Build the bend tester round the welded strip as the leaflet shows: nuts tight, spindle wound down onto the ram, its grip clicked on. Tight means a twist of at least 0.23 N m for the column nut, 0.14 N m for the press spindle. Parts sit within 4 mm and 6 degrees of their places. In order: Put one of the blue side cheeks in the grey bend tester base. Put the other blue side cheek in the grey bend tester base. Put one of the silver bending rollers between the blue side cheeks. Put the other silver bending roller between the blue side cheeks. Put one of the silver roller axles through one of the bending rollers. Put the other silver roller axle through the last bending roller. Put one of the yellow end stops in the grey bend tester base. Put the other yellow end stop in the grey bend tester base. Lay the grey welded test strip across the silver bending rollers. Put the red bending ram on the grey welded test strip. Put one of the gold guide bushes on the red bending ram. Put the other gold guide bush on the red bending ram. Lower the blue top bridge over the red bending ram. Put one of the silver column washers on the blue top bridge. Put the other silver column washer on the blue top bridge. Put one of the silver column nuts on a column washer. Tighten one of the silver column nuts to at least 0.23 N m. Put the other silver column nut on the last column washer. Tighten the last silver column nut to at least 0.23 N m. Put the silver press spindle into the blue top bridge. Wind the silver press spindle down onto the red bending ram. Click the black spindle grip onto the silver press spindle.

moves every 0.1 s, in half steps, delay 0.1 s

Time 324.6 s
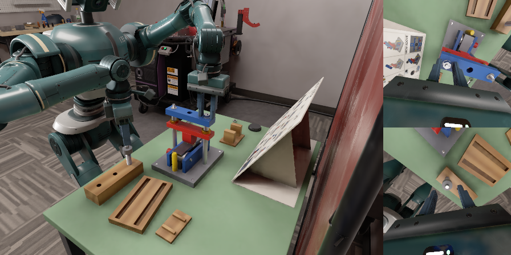C529 R446597406501600501539500408050e396549352 L506581415499600502409499541027e499511487

L500500500500500500473
hold
hold
hold
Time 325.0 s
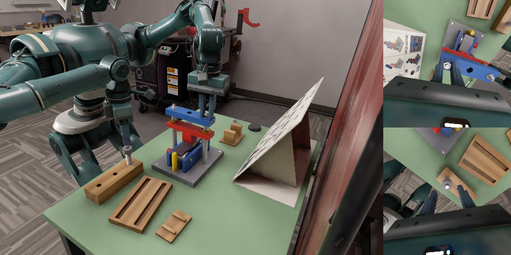C529 R446597406501600501539500408050e396549352 L506581415499600502409499541016e499511487

L500500500500504500500
L500500500500524500500
L500500500500544500500
L500500500500552500500e502504500
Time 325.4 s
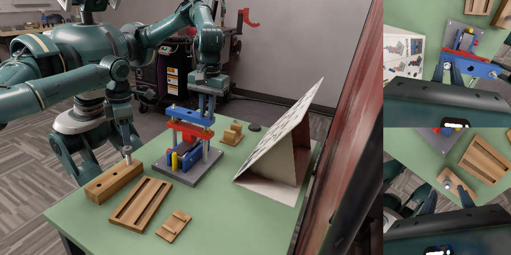C529 R446597406501600501539500408050e396549352 L506581416499600502418499557016e500512487

L500500500500550500500
L500500500500530500500
L500500500500510500500
hold
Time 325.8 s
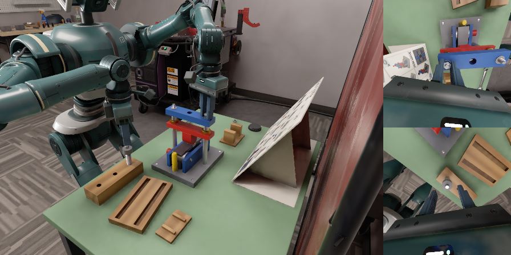C529 R446597406501600501539500408050e396549352 L507581416500600502434499575016e500513487

hold
L500500500500522500500
L500500500500546500500
L500500500500554500500
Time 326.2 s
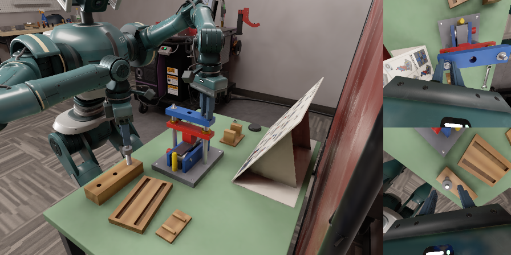C529 R446597406501600501539500408050e396549352 L507581417500600502448499585016e501513488

L500500500500550500500
L500500500500530500500
L500500500500510500500
hold
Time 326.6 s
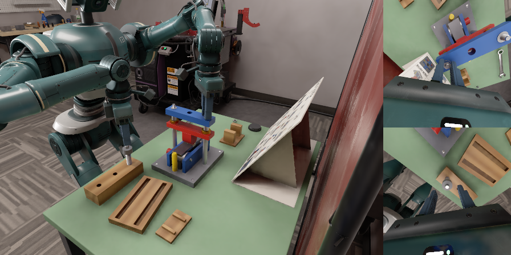C529 R446597406501600501539500408050e396549352 L508581417501600502470499595016e502515488

hold
L500500500500522500500
L502500500500546500500
L502500500500554500500
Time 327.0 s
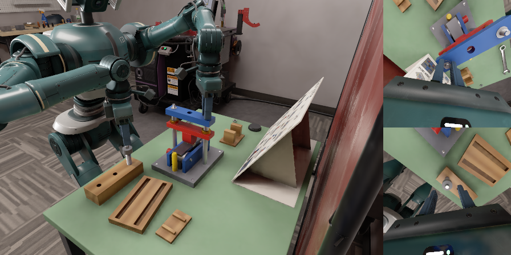C529 R446597406501600501539500408050e396549352 L509581417501600502482499598016e502515488

L502500500500550500500
L502500500500530500500
L502500500500510500500
hold
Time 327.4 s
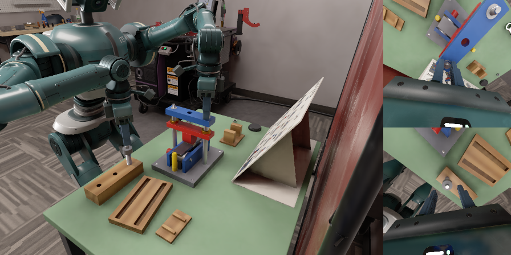C529 R446597406502600501539500408050e396549352 L510581418501600501511499599016e503517488

hold
L502500500500522500500
L502500500500546500500
L502500500500554500500
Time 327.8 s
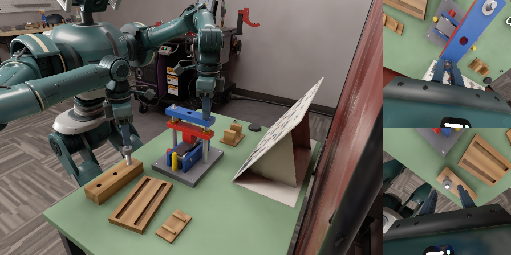C529 R446597406502600501539500408050e396549352 L510581418501600501528499596016e504518489

L502500498500550500500
L502500498500530500500
L502500498500512500500
hold
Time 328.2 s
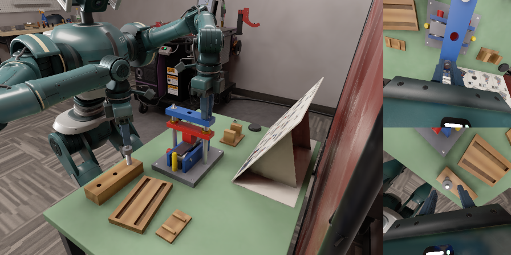C529 R446597406502600501539500408050e396549352 L511581417502600501551499586016e504519489

hold
L502500498500522500500
L502500498500544500500
L502500498500554500500
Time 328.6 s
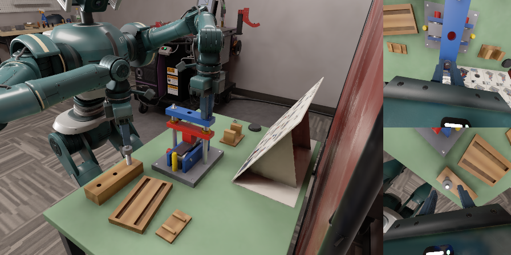C529 R446597406502600501539500408050e396549352 L511581417502600501561499579016e505519489

L502500498500550500500
L502500498500532498500
hold
hold
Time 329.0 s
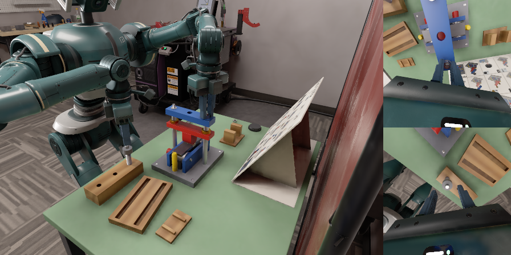C529 R446597406501600501539500408050e396549352 L512581416502600500582498558016e505521489

L500500498500522500500
L500500498500546500500e500498502
L500500498500552500500
L500500498500550500500
